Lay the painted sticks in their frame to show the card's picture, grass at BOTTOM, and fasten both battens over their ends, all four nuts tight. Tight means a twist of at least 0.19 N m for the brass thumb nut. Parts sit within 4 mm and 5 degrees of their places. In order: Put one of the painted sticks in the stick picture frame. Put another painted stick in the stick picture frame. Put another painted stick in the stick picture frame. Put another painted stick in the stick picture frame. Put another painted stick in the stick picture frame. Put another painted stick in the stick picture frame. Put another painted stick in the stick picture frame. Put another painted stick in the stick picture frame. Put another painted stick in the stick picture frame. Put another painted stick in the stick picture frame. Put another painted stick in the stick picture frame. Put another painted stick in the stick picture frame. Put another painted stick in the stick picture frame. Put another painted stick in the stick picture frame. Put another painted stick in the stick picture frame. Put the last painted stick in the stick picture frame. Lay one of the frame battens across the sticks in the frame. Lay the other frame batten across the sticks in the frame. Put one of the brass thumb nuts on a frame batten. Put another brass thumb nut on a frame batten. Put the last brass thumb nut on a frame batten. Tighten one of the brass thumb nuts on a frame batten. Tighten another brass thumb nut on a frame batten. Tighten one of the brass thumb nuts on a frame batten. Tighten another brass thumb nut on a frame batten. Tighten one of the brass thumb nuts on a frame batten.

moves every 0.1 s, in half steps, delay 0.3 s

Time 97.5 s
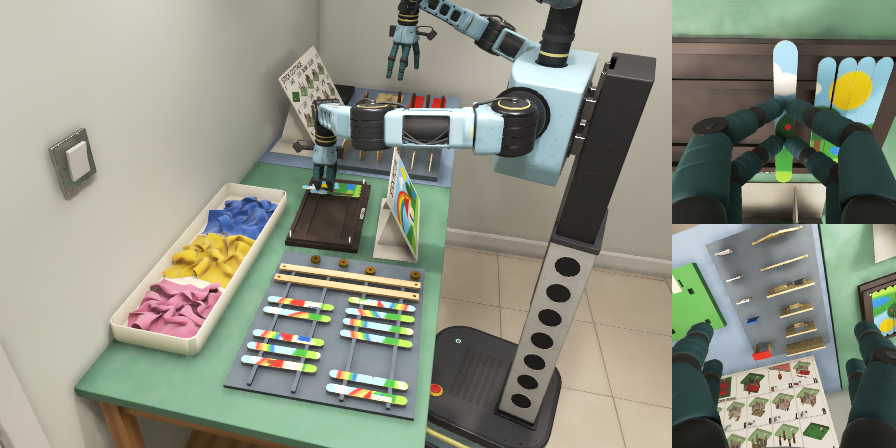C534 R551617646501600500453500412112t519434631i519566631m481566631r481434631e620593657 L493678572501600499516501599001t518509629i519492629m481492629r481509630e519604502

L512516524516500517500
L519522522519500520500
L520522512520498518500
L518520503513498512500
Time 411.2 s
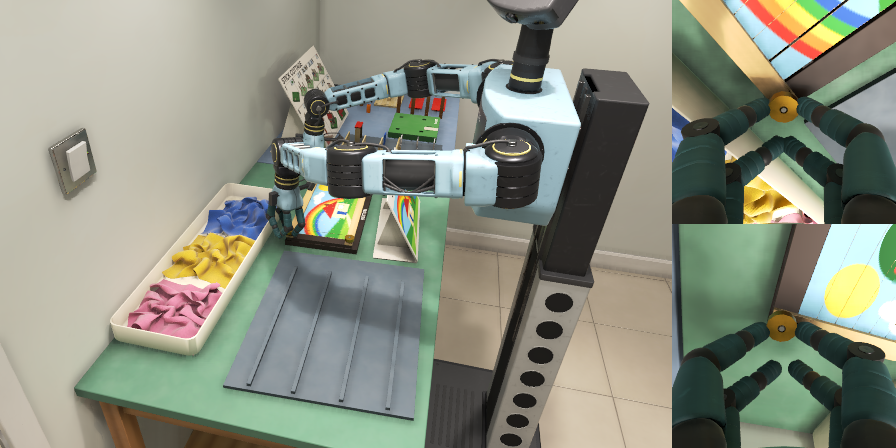C534 R481685603492600499512500401019t519481631i519517631m481511628r481490628e561612610 L469685523493600494567500426018t520516630i519483631m481495629r481505628e508608462

Ri500487496m500498500r500502500 L504498498500504500500i503529485
L501496498500512500500i504529485
L500496500500522500500i504529485
Rt500508498i500488496m500499500r500500499 L500496500502526501500i504529485
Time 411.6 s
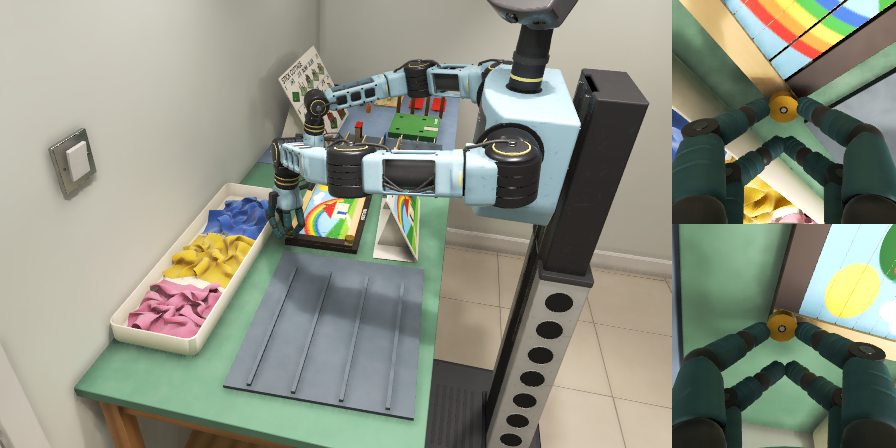C534 R481685603492600499512500401019t519482631i519516631m481508627r481494627e561612610 L469685523493600494567500426018t520516630i519483631m481495629r481505628e508608462

Rt500507498i500489496m500501500r500499500 L500498500502526501500i504528485
L500498500500518500500t499483493i504528485
Li504528485
Rt500508498r500501500 Li504528485
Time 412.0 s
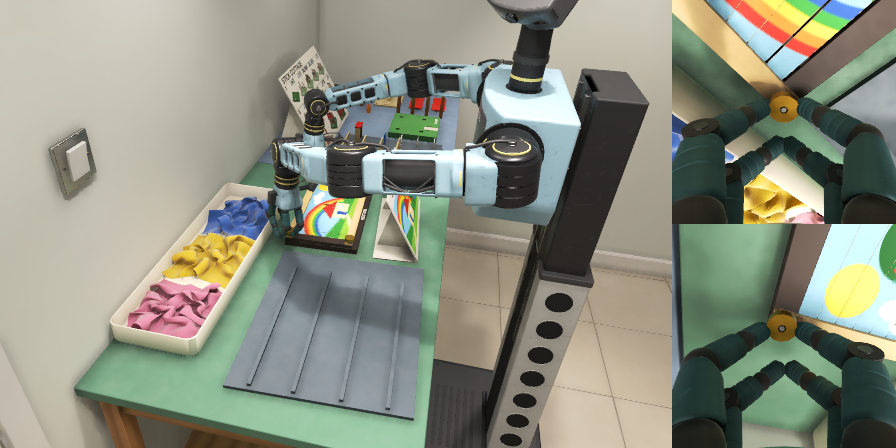C534 R481685603492600499512500401019t519482631i519516631m481508628r481494628e561612610 L469685524492600494560500420018t519517630i519483631m481495629r481505628e508608462

Rt500509497i501487495m500498499r500502499 Li504528485
Rt500510497i501486495m500497499r500503499 Lt498483493i504528485
Rt500507498i500489496 Lt499487495i503522490m500516491r500484491
Rt500502499i500496499m500499500r500501500 Lt500496498i501508497m500506497r500495497
Rt500499500i500501500m500502500r500498500 Lt500501500i500499500m500499500r500501500
Rt500497500i500504500m500504501r500496501 Lt500503500i500497500m500497500r500503500
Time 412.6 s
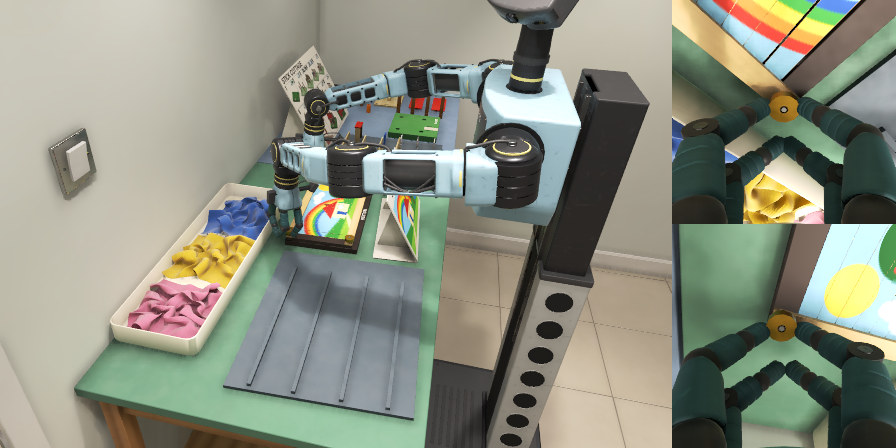C534 R481685603492600499512500401019t518482631i519516631m481508627r481494627e561612610 L468685524492600495554500416018t520517630i519483631m481495629r481505628e509608462

Rt500495500i500505500m500506501r500494501 L504498498t500504500i500495500m500495500r500505500
Rt500494500i500507500m500510502r500488502 Lt499507500i500493500m500486501r500513501
Rt500497500i500505500m500511502r500488502 Lt499507501m500486502r500514502
Rt501500500i500503500m500509502r500490502 Lt499502501i500498500m500488502r500512502
Rt500502500m500506502r500493502 L502496497
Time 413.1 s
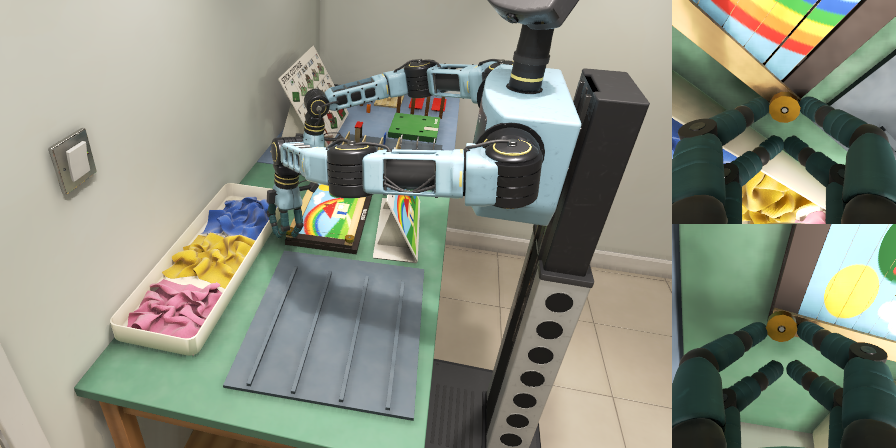C534 R481685603492600499512500401025t518478631i519519631m481511628r481491628e561612610 L469685524492600495554500416024t520520630i519480631m481492629r481508629e509608462

R501490498m500504501 L502490497r500504501
R501482498 L502482497i500501500m500498500
R503474499 L504476498
R506468501r500499500 L506470494
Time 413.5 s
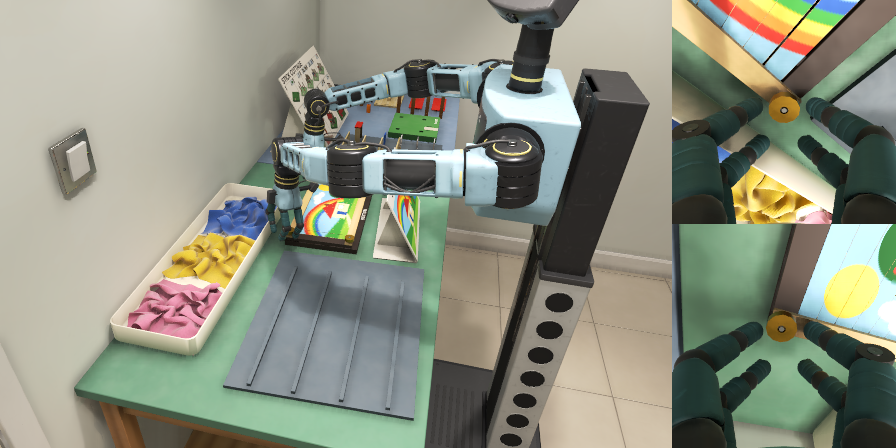C534 R481685603492600499512500401032t519476631i519524631m481521630r481479630e561612610 L469685524492600495554500416034t519525631i519475631m481479631r481521631e508608462

R515456506 L511458488
R524442511500498500500 L518446480501496498500
R537432519501478498500 L529434470502478497500
R549428523502456497500t500494500i500506500m500506500r500494500 L537426464504456498500t500506500i500494500m500494500r500506500e486454448
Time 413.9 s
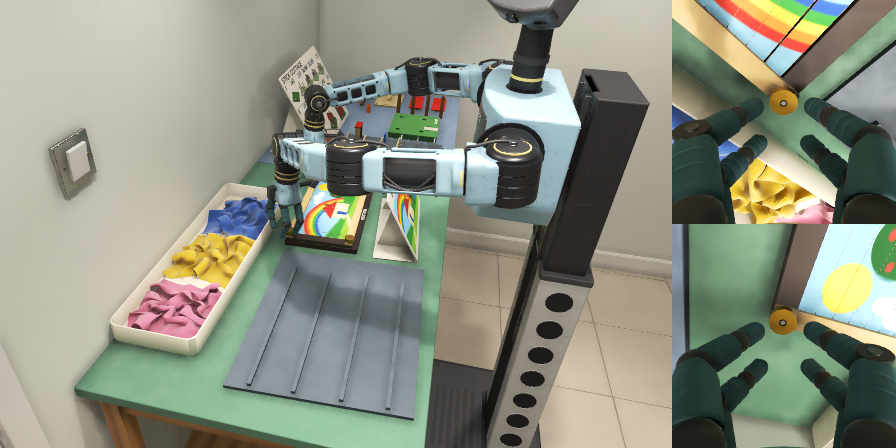C534 R481681604492600499512500401031t518477631i519524631m481523631r481477631e561611611 L469681524492600495554500416032t519524631i519476631m481477631r481523631e508606461

R558430527503438495500t500482500i500517500m500518500r500482500 L542426455504438498500t500517500i500483500m500482500r500518500e492452442
R564432530502430492500t500476500i500524500m500524500r500476500 L547430451503430495500t500523500i500476500m500476500r500524500
R566436533502426492500 L549436447504426493500
R566440538504424493500 L551440447506424494500
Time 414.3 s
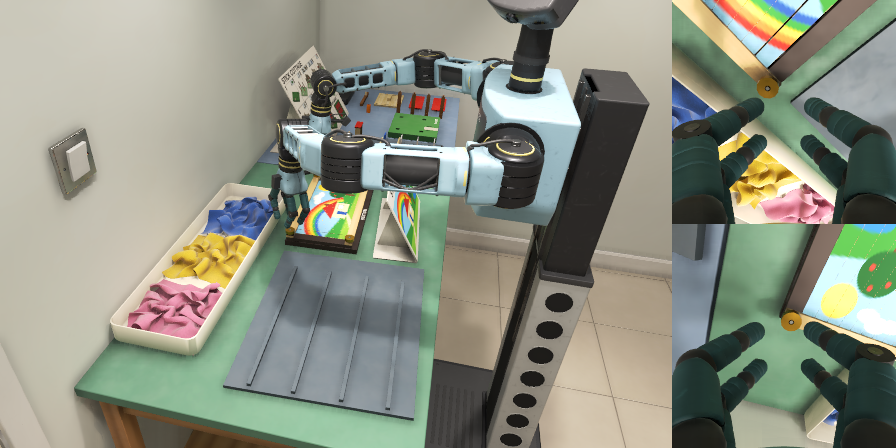C534 R487670607493600499524500403032t518476631i519525631m481524631r481476631e568606616 L473670520493600495563501423033t519525631i519476631m481476631r481524631e505599453

R562446536504424493500 L549446447505424496500
R558454531503426495500 L544452451505426496500i500498500
R549464523503436495500 L535462460505436496500
R537474516505448496500 L527472469504448498500
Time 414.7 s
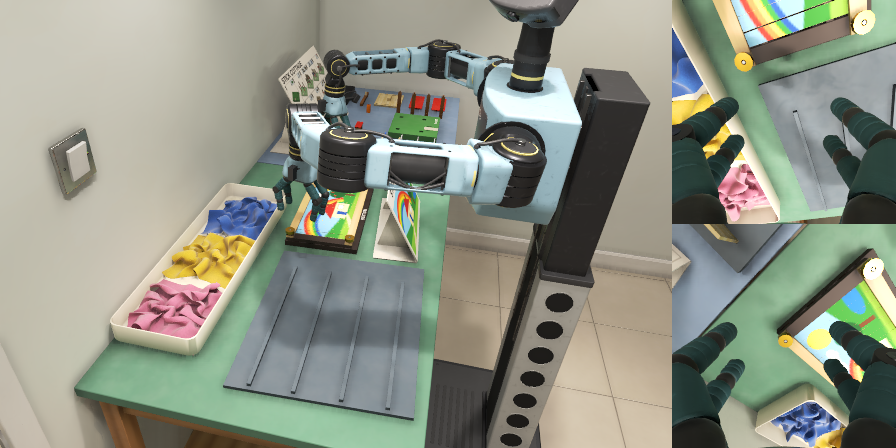C534 R498658613497600498564501423077t518453631i519546632m481546631r481454631e577601621 L482658511497600497591501458077t519547631i519454631m481454631r481546631e505592440

R521486507504468498500 L515484481501468498500
hold
R503498499
hold
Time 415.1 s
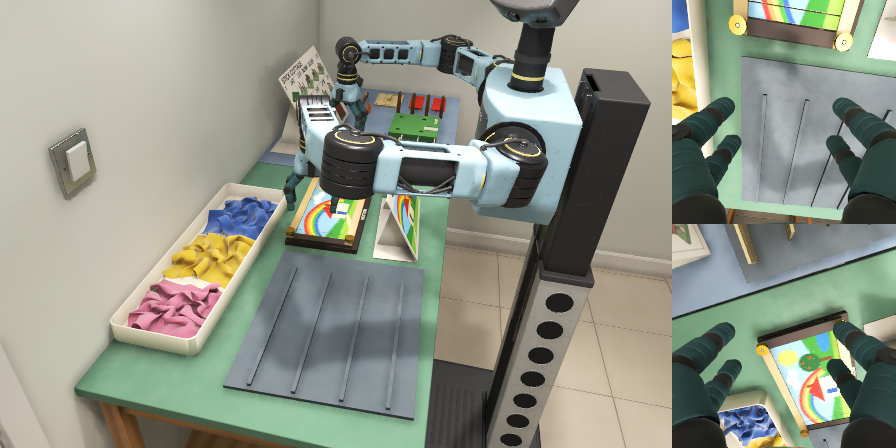C534 R507651618499600500589501455080t518452631i519548631m481548631r481452631e585599623 L488651504499600499600501498080t519548631i519452631m481452631r481548631e506588430

hold
hold
hold
R502498497
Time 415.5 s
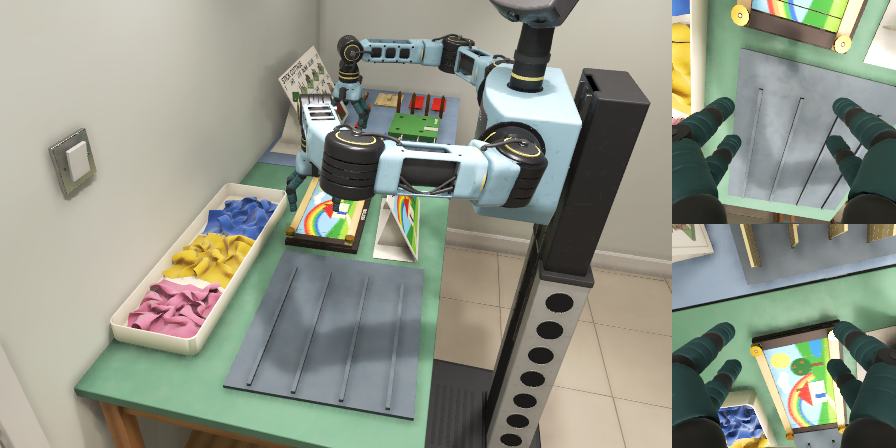C534 R508651619500600501592500461080t518452631i519548631m481548631r481452631e585599624 L489650504500600499600501504080t519548631i519452631m481452631r481548631e507588429

L501500498
hold
R502498497
hold
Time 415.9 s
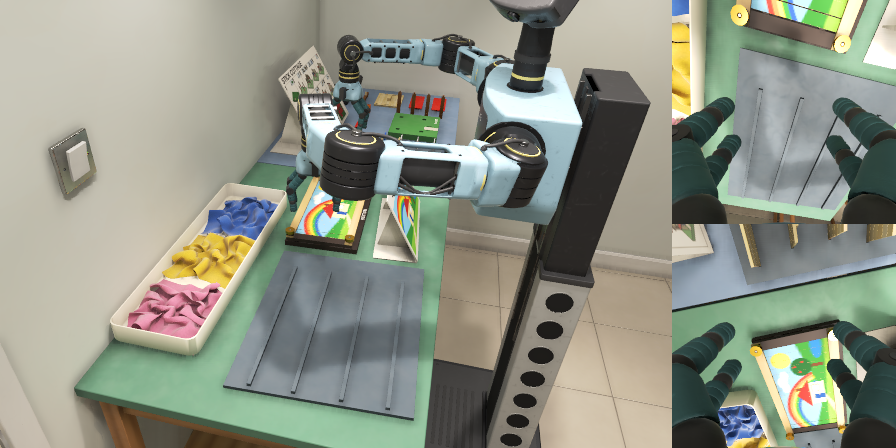C534 R508651619500600501592500461080t518452631i519548631m481548631r481452631e585599624 L489650503500600499600500504080t519548631i519452631m481452631r481548631e507588429

hold
hold
hold
hold
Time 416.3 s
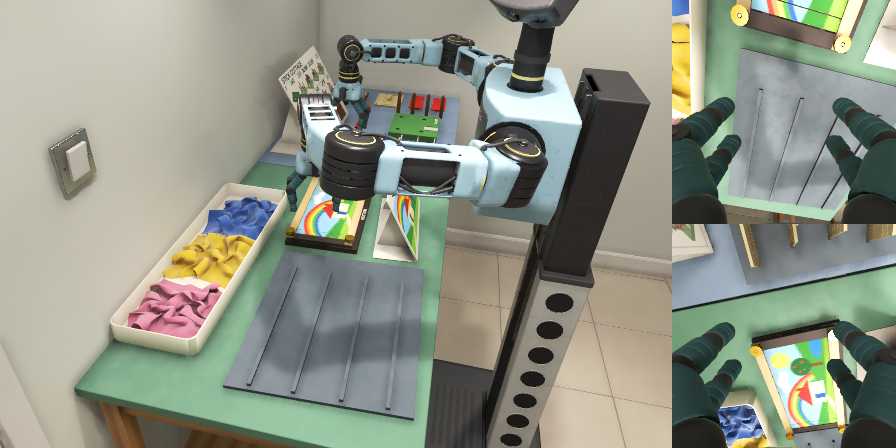C534 R508651619500600501592500461080t518452631i519548631m481548631r481452631e585599624 L489650504500600499600500504080t519548631i519452631m481452631r481548631e506588429

done
